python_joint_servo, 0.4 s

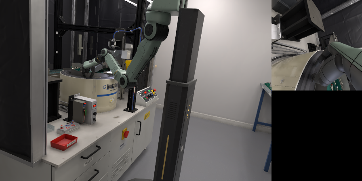R joints 24 27 97 24 -81 -66, 717 -199 319, 34 -34 -88, 78 63 5, 14, tips 16 32 149, 21 78 150, 8 52 89, -13 49 79. Torso joints 675. Base. Camera -389 1190 638, 41 -88 -23, -89 -44 10
arm.servo_j([0.418, 0.469, 1.691, 0.411, -1.422, -1.156])
arm.gripper.move(0.014)
arm.move_thumb(0.016, 0.032, 0.149)
arm.move_index(0.021, 0.078, 0.150)
arm.move_middle(0.008, 0.052, 0.089)
arm.move_ring(-0.013, 0.049, 0.079)
torso.move(0.675)
base.move(0.000, 0.000, 0.000)

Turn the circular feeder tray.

arm.servo_j([0.320, 0.606, 1.424, 0.365, -1.270, -1.121])
arm.gripper.move(0.010)
arm.move_thumb(0.026, 0.037, 0.149)
arm.move_middle(0.008, 0.052, 0.090)
arm.move_ring(-0.013, 0.048, 0.079)
